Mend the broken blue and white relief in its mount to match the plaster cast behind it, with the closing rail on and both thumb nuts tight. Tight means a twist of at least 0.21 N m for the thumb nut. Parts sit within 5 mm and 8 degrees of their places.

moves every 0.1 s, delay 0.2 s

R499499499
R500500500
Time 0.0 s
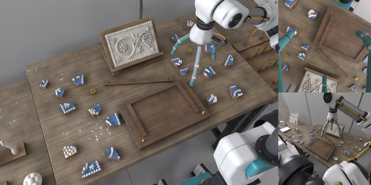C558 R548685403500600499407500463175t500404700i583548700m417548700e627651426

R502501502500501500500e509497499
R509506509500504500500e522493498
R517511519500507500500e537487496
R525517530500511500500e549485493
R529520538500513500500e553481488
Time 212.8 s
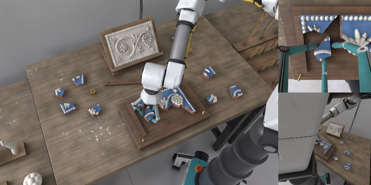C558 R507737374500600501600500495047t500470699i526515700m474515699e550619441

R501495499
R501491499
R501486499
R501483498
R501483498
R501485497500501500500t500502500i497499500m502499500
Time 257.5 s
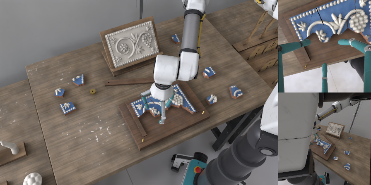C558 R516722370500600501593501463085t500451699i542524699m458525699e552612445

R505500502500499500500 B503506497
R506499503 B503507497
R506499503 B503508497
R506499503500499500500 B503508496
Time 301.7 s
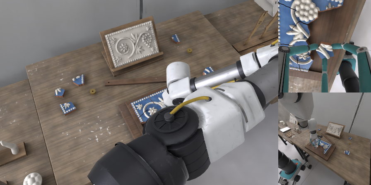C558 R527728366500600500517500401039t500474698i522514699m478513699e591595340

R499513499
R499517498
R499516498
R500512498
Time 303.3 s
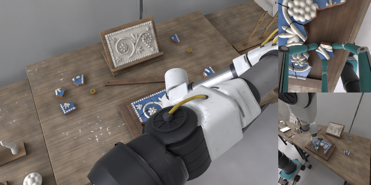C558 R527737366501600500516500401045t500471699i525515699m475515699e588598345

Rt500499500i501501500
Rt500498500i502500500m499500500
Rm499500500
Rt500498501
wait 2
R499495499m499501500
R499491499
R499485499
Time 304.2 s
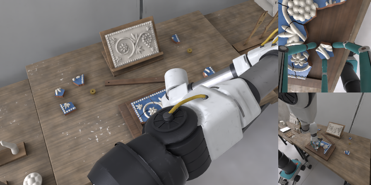C558 R527737366501600500516500401051t500468700i527516699m473516699e588598345

R500482499
R500482499
R500485498500501500500t500502500i499500500m502499500
R501491497500507500500t500504499i495498499m505497499
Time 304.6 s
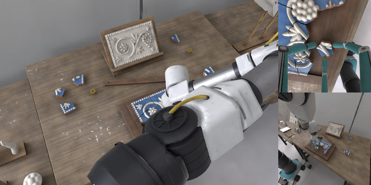C558 R527732366500600500516500401051t500468700i527516699m472516699e589597343

R501496494500515500500t500502500i499500500m501499500
R501498492500521500500t500502500i498499500m502499500e504501494
R501499491500523500500t500507499i493495499m508495499
R501498491500523500500t500500501i501500501m500500501
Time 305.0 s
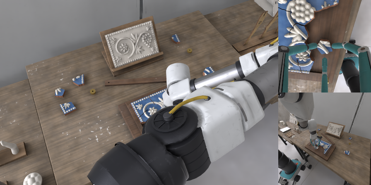C558 R527729365500600500506500400045t500471699i525515699m475515699e591595341

R501498491500522500500t500505499i495497499m505497499
R501499490500522500500t500500501i501501501m499501501
R501499491500522500500t500505499i494497499m506497499
R501499491500523500500t500500501i500500501m500500501
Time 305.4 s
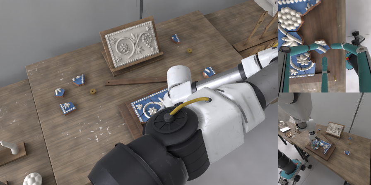C558 R528729363500600500478500402037t500475699i521512699m479512699e592595339

R501499491500523500500t500503500i497498500m503498500
R501499490500523500500t500508498i491495498m509495498e504502494
R501499491500522500500t500504500i497498500m502498500
R501499491500523500500t500503499i496498499m504497499
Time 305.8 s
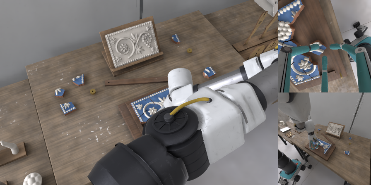C558 R528729360500600500453500412031t500478699i519511699m482511699e593595338

R501501492500521499500t500498502i503502502m496502502
R500505494500515500500t500499501
R500510496
R500514498500502500500
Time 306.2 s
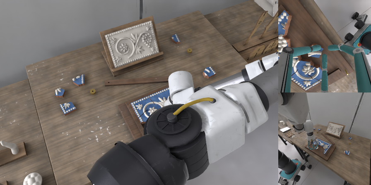C558 R529729357501600500431500427023t500481699i515509699m485509699e594595336

R499515498
R499513499
R499510500
R499506501
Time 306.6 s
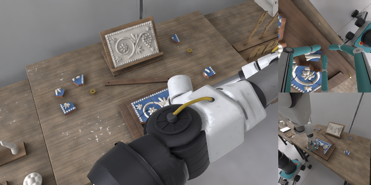C558 R529734357501600500429500430026t500481700i516510700m483510700e592597339

R499503503
R499500506
R498499508
R497499509
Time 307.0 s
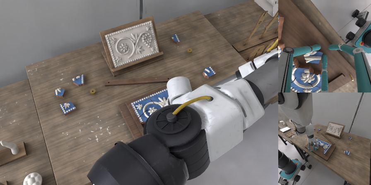C558 R529737357501600500429500430026t500481700i516510700m483510700e591598341

R497499510
R497499510
R497499510
R497499509
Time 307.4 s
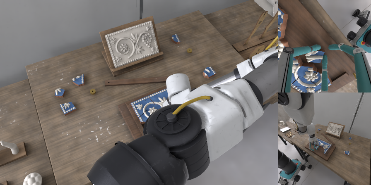C558 R528737361501600500429500430026t500481700i516510700m483510700e590598342

R497499509
R498499508
R498499506
R499499503
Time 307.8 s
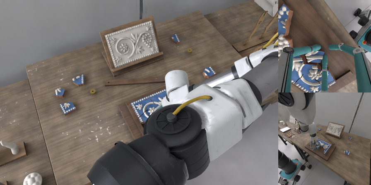C558 R527737365501600500429500430026t500481700i516510700m483510700e589599344

hold
hold
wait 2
R499499500500501500500
R499499501500502500500
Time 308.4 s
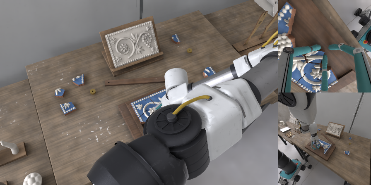C558 R527737366501600500429500430026t500481700i516510700m483510700e588599344

R499499502
R499499501500502500500
R499499501
hold
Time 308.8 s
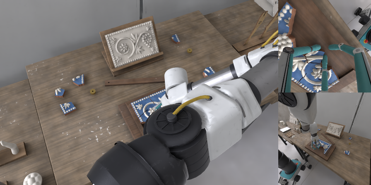C558 R527737367501600500428500431026t500481700i516510700m483510700e588599345

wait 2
R500499499
hold
R500499497m500499499
R501498496
R501495494
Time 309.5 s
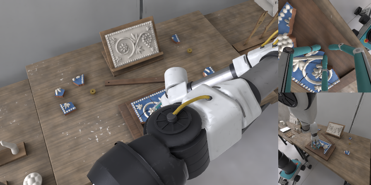C558 R527737367500600500427500432026t500481700i516510700m483510700e588599345

R501490494
R501484495m500501501
R501479497t500497500i503501500m498502501
R500474498t500492500i508504500m493504501
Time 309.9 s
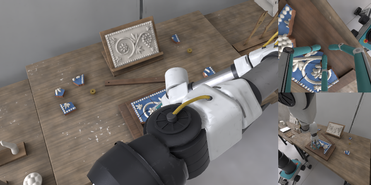C558 R527736366501600500427500432025t500481700i516510700m483509699e589599344

R499472498t500498500i502501500m498501500
R499474498t500495500i504503500m495503500
R499479499t500492500i507504500m493504500
R499487499t500485500i513507500m488507500
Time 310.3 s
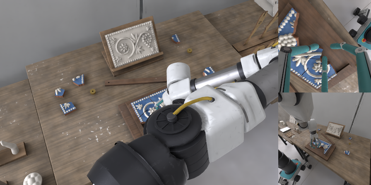C558 R527728366500600500427500432037t500475700i522512700m479512700e592596339

R499493499t500487500i512507500m488507500
Ri508505500
hold
Rt500499500
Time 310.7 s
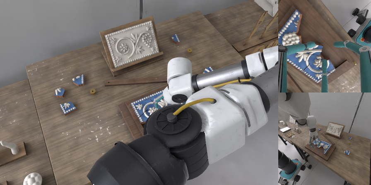C558 R527722365500600500427500432062t500462700i532518700m468518700e594594336

hold
R497500500
R492500501500501500500
R479500505500503500500
R465500509500505500500
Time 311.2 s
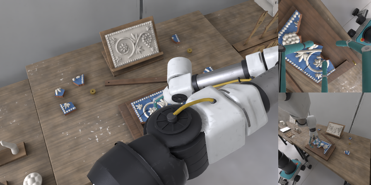C558 R527722365501600500427500432069t500459700i536521700m465521700e594594336

R451500515500507500500
R444500518500507500500t500499500m499501500
R440501519500508500500
R440502518500508500500
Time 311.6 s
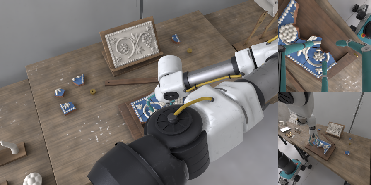C558 R517723368500600499424500435069t500459700i536521700m465521700e589598344

R441502517500508500500i501500500
R441501516501508500500
R441499517501508500500
R441499517501508500500t500499500i501501500m499500500
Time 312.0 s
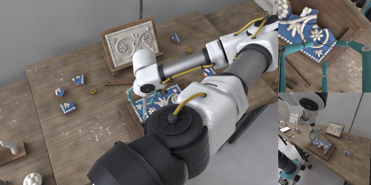C558 R497724375501600499418500443070t500458700i536521700m464521700e575605359

R441500518500508500500
R442501517500508500500
R442500517500509501500e451511522
R442500517501509501500
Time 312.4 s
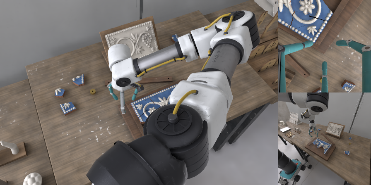C558 R476724381501600499413500451072t500458700i537521700m463521700e558611370

R442500516501508500500
R443500515501508500500t500499500
R442499515500508500500
R442499516500508500500e446506509
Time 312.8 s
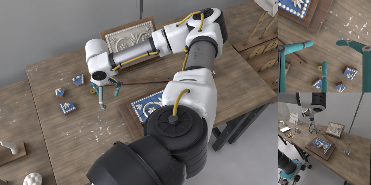C558 R456725387501600499408500461072t500457700i537521700m463521700e539615377

R441499517500508501500
R441499518501508501500i501500500m499501500
R441498519501508501500
R442498518501508500500
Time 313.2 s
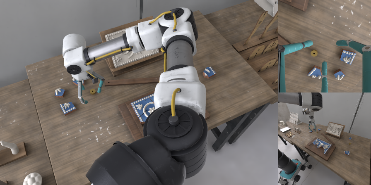C558 R436725393501600498405500469073t500457700i537521700m463521700e520618380

R442502518501508500500e438508493
R443507517501508500500
R447512516501507500500
R454515514501507501500
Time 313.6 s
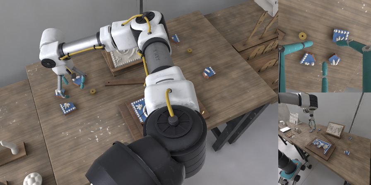C558 R415725400501600499402500479074t500457700i538521700m463522700e499621379

R469513509
R483508505501503501500
R494503501
hold
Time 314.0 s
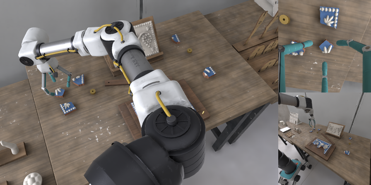C558 R398730405500600498401500487074t500457700i538521700m462522700e479625373

hold
hold
hold
R500500499t500501500i499500500m501499500
R501502498t500503500i497499500m502498500
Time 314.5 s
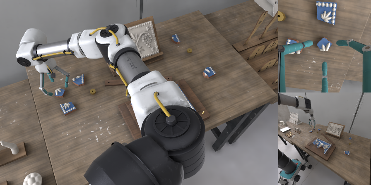C558 R397731406500600499401500488074t500457700i538521700m462522700e477626372

R501508498t500505500i495498500m504497500
R501513497t500505500i496497500m505497500
R500518497t500503499i497498499m504498499
R500520497t500509498i490494498m511494498
